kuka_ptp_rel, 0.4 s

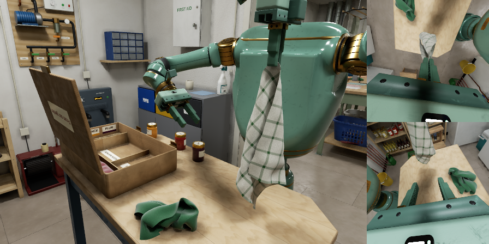R joints 72 55 -77 110 131 -55 -38, 436 -93 224, 1 82 -57, 100 -1 0, 50. L joints 123 35 -91 97 160 -127 19, 435 159 417, 0 0 -100, -100 0 0, 2. Torso joints 389. Base. Camera 928 405 438, -65 -70 -30, -73 68 1

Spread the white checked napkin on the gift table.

L: GRIP(0.0)
